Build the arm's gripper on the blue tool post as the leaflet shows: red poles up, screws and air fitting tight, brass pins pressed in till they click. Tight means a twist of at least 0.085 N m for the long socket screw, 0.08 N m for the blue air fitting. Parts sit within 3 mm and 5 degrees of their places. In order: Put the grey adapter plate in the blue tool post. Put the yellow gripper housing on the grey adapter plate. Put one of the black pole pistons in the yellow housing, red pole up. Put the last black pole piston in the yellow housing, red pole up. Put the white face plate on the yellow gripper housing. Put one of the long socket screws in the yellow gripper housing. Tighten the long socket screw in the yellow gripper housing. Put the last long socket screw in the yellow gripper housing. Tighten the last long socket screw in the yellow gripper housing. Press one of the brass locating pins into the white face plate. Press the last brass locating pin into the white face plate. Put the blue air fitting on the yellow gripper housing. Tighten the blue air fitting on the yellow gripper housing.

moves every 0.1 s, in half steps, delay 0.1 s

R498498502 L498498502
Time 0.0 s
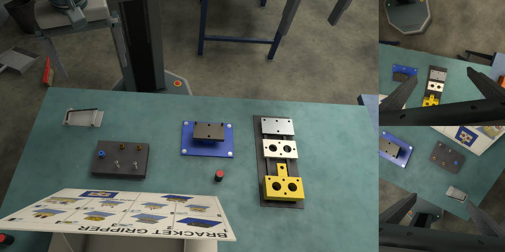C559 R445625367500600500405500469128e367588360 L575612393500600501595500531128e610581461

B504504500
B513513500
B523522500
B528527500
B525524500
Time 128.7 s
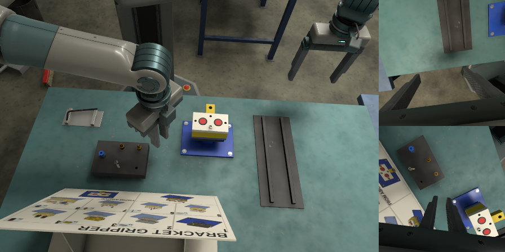C559 R483658336501600499559500581022e402574350 L592650385499600500400499504112e628593462

R401524472500454502500e421518512
R405524471500454500500
R411526471500456500500
R419524474500458500500
R436524480500464500500
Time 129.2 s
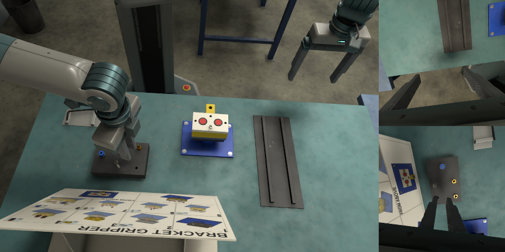C559 R464664330500600500529500596022e384578352 L592650385499600500400499504112e628593462

R452520487500470500500
R471516493500478500500
R486512497500484502500
R494506499
hold
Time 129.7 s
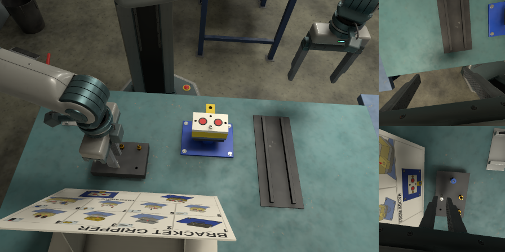C559 R456668327500600500510500600022e377582354 L592650385499600500400499504112e628593462

hold
hold
R498506502
R498512502
R498518502500500498500
R498518500
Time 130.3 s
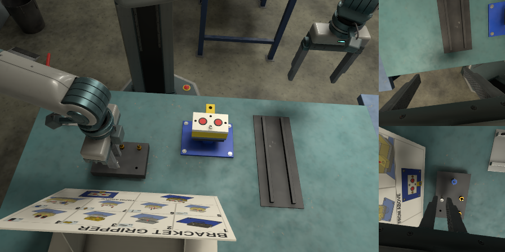C559 R456669327500600500509500600022e377582354 L592650385499600500400499504112e628593462

R498516502
R496512502
hold
hold
hold
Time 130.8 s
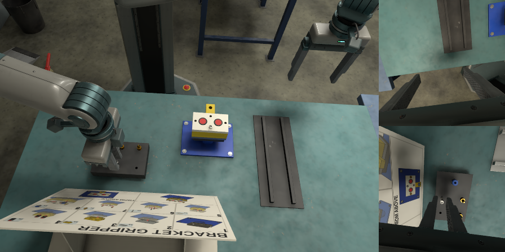C559 R455672327500600500509500600022e377584354 L592650385499600500400499504112e628593462

R498498502500500500478
hold
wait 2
R500492502
R500482502
R500472502
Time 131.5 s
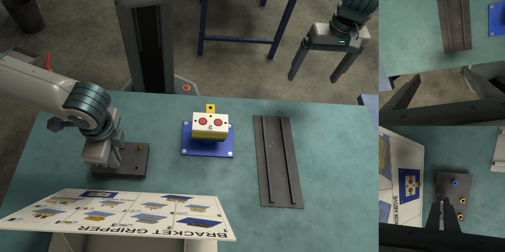C559 R455672327500600500509500600008e377584354 L592650385499600500400499504112e628593462

R498466502
R498458502
R498450502
R498444502e504468504
R500444502
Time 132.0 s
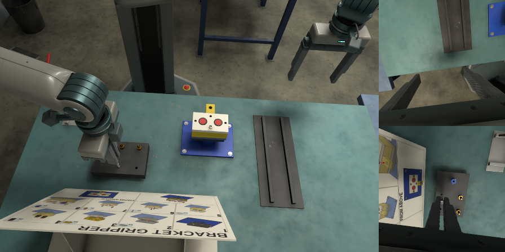C559 R455665327500600500509500600008e376581354 L592650385499600500400499504112e628593462

R500454502
R500470502
hold
hold
hold
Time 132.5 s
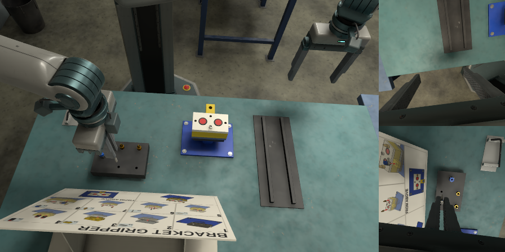C559 R456657327500600500509500600008e376576355 L592650385499600500400499504112e628593462

R507494505500486500500
R517492510498472500500
R532486519498460500500
R545482524500456500500
R555478529500454500500
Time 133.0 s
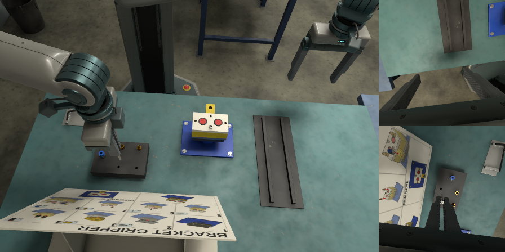C559 R459656329500600499493501600008e378576355 L592650385499600500400499504112e628593462

R562476532500452500500
R568476535500452500500
R572476537500452500500e565486487
R574476539500452500500
R574474539500452500500
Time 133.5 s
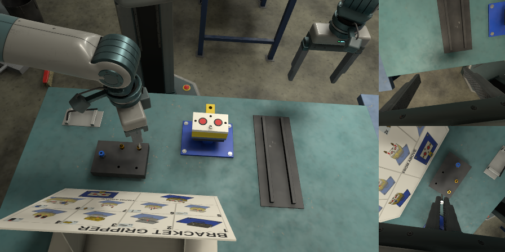C559 R473651336500600500459500591008e388574352 L592650385499600500400499504112e628593462

R576474539500452498500
R576476539502452498500
R576478541502452500500
R576478541500452500500
R576478539500452500500e578490498
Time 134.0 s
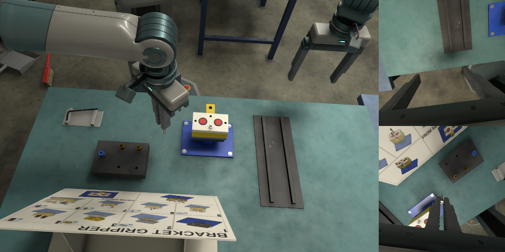C559 R489646344500600500430500571008e403571351 L592650385499600500400499504112e628593462

R576478539500452498500
R574480537500452498500
R572484537500452498500
R568488535500452500500
R568490535500452500500
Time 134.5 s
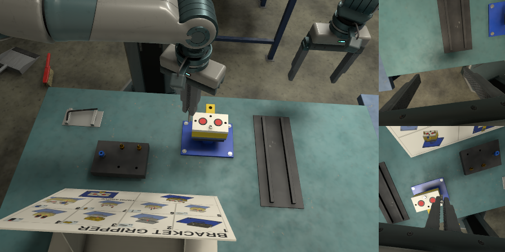C559 R505642352500600500410500543008e419570351 L592650385499600500400499504112e628593462

R562496534498452498500
R555504531498454498500
R543512524500458498500
R530518517500464500500
R515520511500474500500
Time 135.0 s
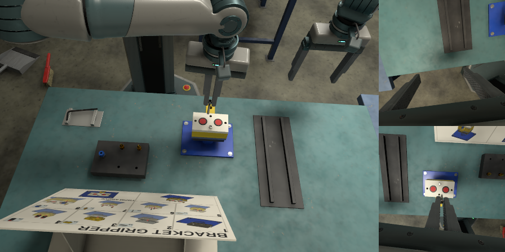C559 R517643358500600500401500510008e432571352 L592650385499600500400499504112e628593462

R507516505500484500500
hold
hold
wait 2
R498502502
R498504500
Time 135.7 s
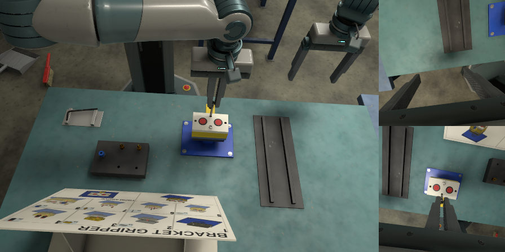C559 R519646359500600500400500501008e434574352 L592650385499600500400499504112e628593462

R498506500
R498506500
R496506502
R496506502
R496504502
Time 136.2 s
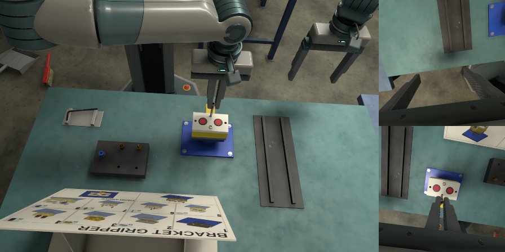C559 R519647359500600500400500501008e435575352 L592650385499600500400499504112e628593462

R496504500
hold
hold
R498498502
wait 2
R498506502
R496516502
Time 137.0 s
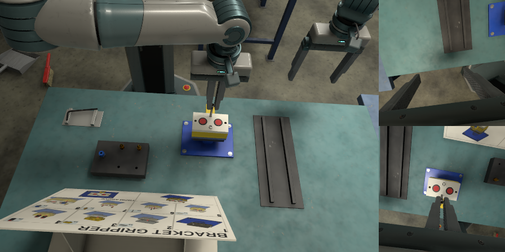C559 R519648359500600500400500501008e434576352 L592650385499600500400499504112e628593462

R496526502
R498532502e504518498
R498534502e508514499
R498534502e506520497
R498530502e506520497
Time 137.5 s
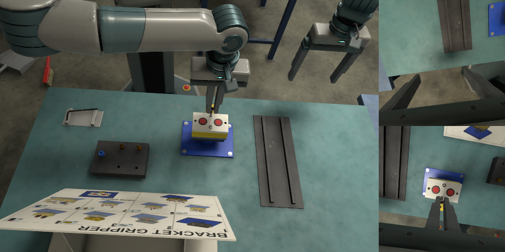C559 R519654359500600500400500501008e435578352 L592650385499600500400499504112e628593462

R496526502
R498520502
R498516502
R498510502
hold
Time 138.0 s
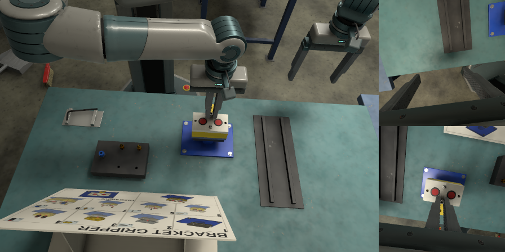C559 R519659359500600500400500501009e435581351 L592650385499600500400499504112e628593462

hold
hold
R498504502500542500500
R496504502500586500500
R496504502500618500500
R496504504500630500500
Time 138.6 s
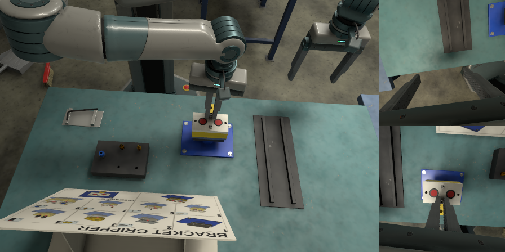C559 R519660359500600500402500520008e435581351 L592650385499600500400499504112e628593462

R496504504500632498500e504484504
R496504504500634498500
R496504504500634500500
R496504504500634500500
R496504504500632500500
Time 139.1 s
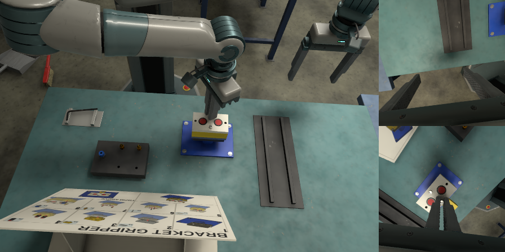C559 R519660359500600500460501592008e435577352 L592650385499600500400499504112e628593462

R498504504500632500500e507484505
R498504504500634500500
R498502504500634500500
R498502504500634498500
R498502504500634498500e511476509
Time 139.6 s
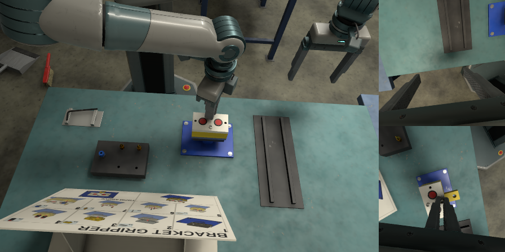C559 R519660359500600500553501585008e436572353 L592650385499600500400499504112e628593462

R498502504500634500500
R500502504500634500500
R500502504500632500500
R500502504500632500500
R500502502500632500500
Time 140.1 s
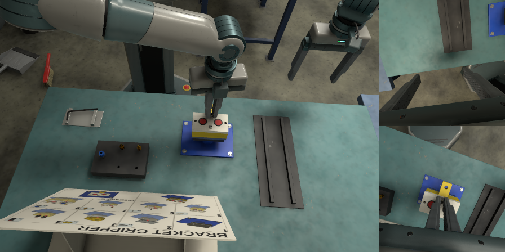C559 R520660359500600499600500505008e438567355 L592650385499600500400499504112e628593462

R500502502500634500500e518470514
R500502502500634498500
R500502502500628498500
R498502502500598500500
R498502502500562500514
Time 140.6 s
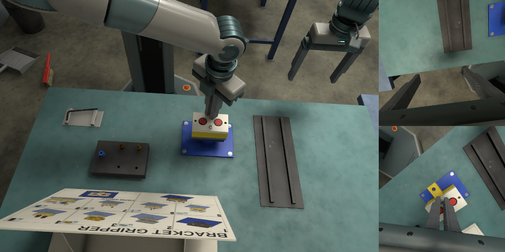C559 R520660358500600500561500421008e441560359 L592650385499600500400499504112e628593462

R498502502500530500508
R498498502
hold
hold
hold
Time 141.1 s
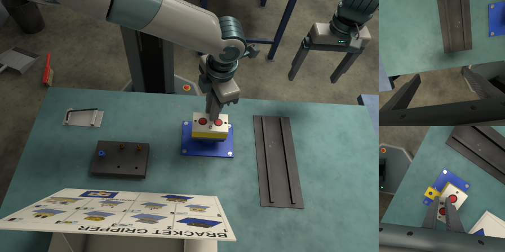C559 R520660359499600500537500407016e442558360 L592650385499600500400499504112e628593462

hold
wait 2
R498498502500454500500
R498498502500408500500
R498498500502374500500
R496498500500362500500
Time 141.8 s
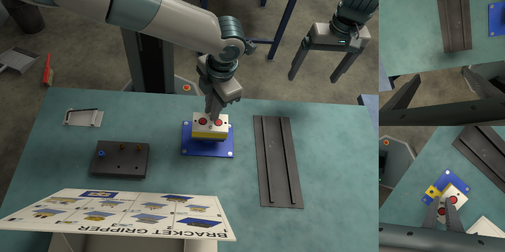C559 R520660359499600500556500417016e441559359 L592650385499600500400499504112e628593462

R496500500500360500500
R496498502500358500500
R496498502500358500500e493534489
R496498502500356500500
R498498500500356498500
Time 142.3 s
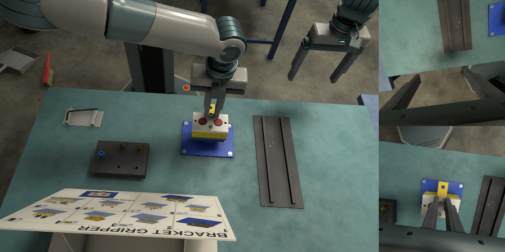C559 R520660359499600500600501504016e438567355 L592650385499600500400499504112e628593462

R498498500500358500500
R498498500500358500500
R496498502500358500500e499530492
R496500502500358500500
R498498502500358500500
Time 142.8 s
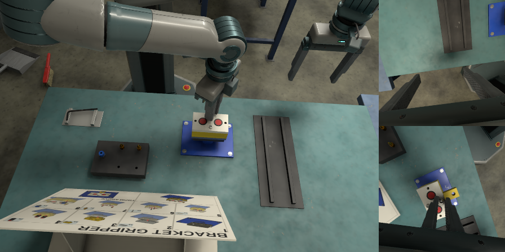C559 R520660359500600500546500589016e437573353 L592650385499600500400499504112e628593462

R498498500500358500500
R496498500500358500500e502522496
R496498500500358500500
R496498502500356500500
R496498502500356500500
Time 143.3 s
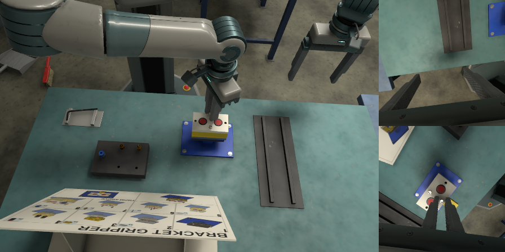C559 R519660359500600500447500585016e436578352 L592650385499600500400499504112e628593462

R496500502500356500500
R498498502500358500500e502518498
R498498502500358500500
R498498500500358500500
R498498500500358500500
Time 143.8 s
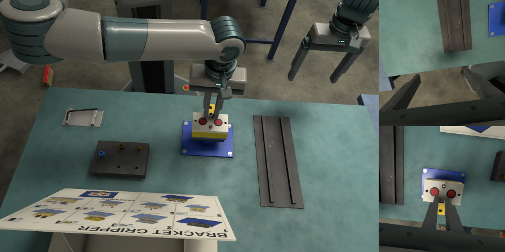C559 R519660359500600500400500497016e435582351 L592650385499600500400499504112e628593462

R496498500500358500500
R496498502500358500500e506510499
R496498502500358500500
R498498502498364500500
R498500502498402500500
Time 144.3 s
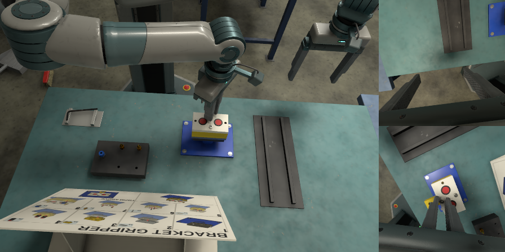C559 R519660359500600501452501412016e435585351 L592650385499600500400499504112e628593462

hold
R498498502500482500500
R498498502500496500484
hold
hold
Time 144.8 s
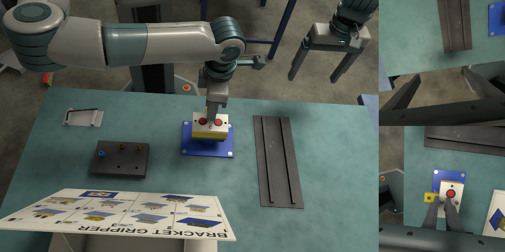C559 R519660358500600500494500400012e435586351 L592650385499600500400499504112e628593462

hold
R496498504500508500500
R496498504500544500500
R496498502500584500500
R496498502500616500500
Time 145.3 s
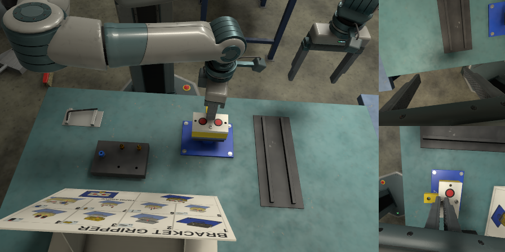C559 R519660358500600500481500402009e435586351 L592650385499600500400499504112e628593462

R496498502500630500500
R498498502500634500500e506488503
R498498504500634500500
R498498504500634498500
R498498504500634498500
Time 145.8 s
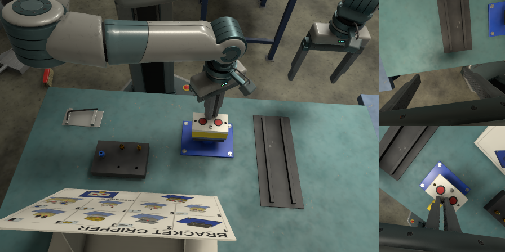C559 R519660359499600500410499457009e435583351 L592650385499600500400499504112e628593462

R498498504500632498500
R498498504500632500500e506486503
R498498504500632498500
R498498504500634498500
R498498504500634498500
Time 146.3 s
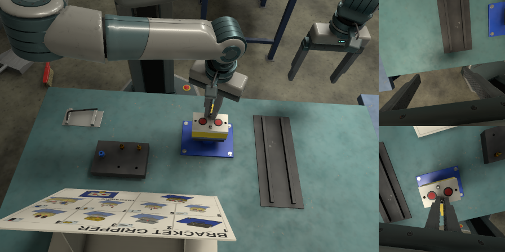C559 R519660359500600499414500551009e436580352 L592650385499600500400499504112e628593462

R498498504502634498500e504484504
R498498504502634498500
R498498504500634498500
R498498504500632500500
R498498504500632500500
